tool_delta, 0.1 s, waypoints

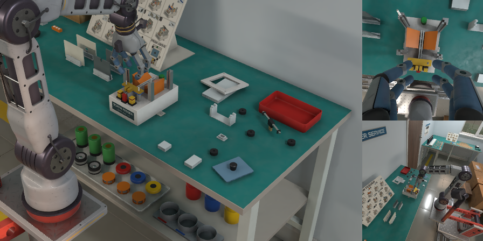R -128 926 1514, 10 98 15, 84 0 -54, 40, tips 18 -28 147, 18 28 147, -18 28 147, -18 -28 147. Base. Camera 1100, 1 59 80, 100 -2 0

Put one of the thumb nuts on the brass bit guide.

R511533493500500501499t500499501i500499500m500500500r500501500 B500500500
